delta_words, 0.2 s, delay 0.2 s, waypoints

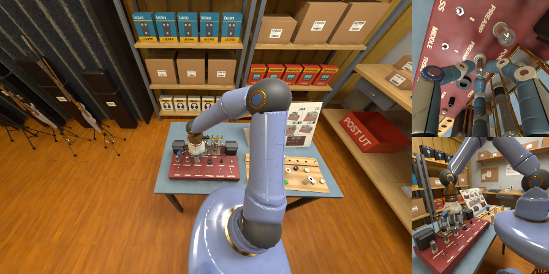R -48 684 388, 0 100 1, 0 -1 100, 21, tips 0 -18 146, 16 9 146, -16 9 146. Base. Head 0 52. Camera 792, 0 79 61, 100 0 0

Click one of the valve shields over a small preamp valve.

R right 18 up 56 near 2 tipaway 0 open 8t500496501i504502500m496502501 B500501500 E498500
